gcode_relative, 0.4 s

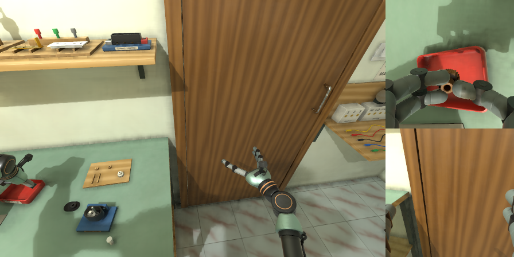R 652 -105 154, 86 50 -7, 50 -86 4, 126, tips 0 -75 146, 12 74 147, -12 74 147. L 448 769 79, 27 45 -85, -10 -87 -49, 3, tips 0 11 129, 12 -8 130, -12 -9 131. Base. Camera 138 16 699, 77 12 -63, 16 -99 0

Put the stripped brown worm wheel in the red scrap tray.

T2 G91 G1 X-3.5 Y48.0 Z-8.6 A2.1 B-4.3 C2.8 S0.0
